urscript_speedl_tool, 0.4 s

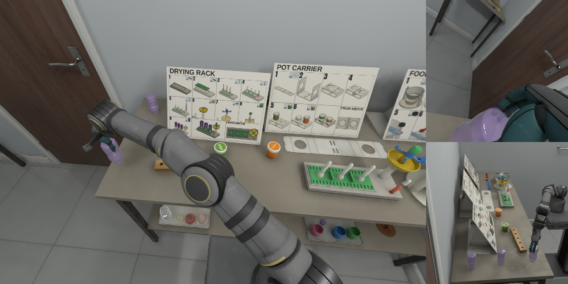R -360 524 427, 0 100 0, -77 0 63, 41, tips 13 11 105, 18 65 105, 3 65 106. Base. Head 5 50. Camera 679, 0 77 64, 100 0 0

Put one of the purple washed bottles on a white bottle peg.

speedl(in_tool([-0.138, -0.115, -0.049, -0.01, 0.00, 0.26]), a=5)
rq_move(173)
set_thumb([0.000, 0.000, 0.000])
set_index([0.000, 0.000, 0.000])
set_middle([0.000, 0.000, 0.000])
set_base([0.000, 0.000, 0.000])
set_head([0.00, 0.00])
